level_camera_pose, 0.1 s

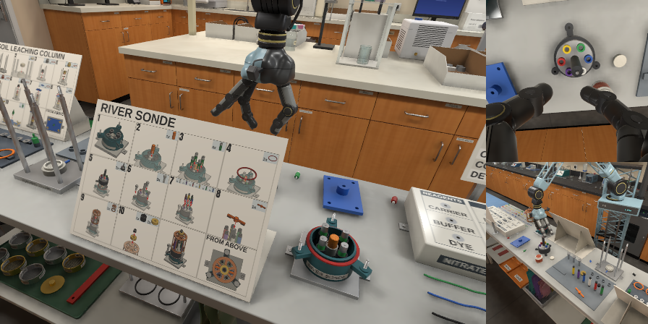R 67 271 647, 1 100 0, -87 1 49, 36, tips 0 -31 176, 30 123 159, 0 28 178, -30 124 157. Base. Camera 480, 3 51 86, 100 -6 0
R517568412501600500413501549036t500500500i500500500m500500500r500500500 B500500500

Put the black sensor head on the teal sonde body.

R514572412500600500406500534036t500501500i500503497
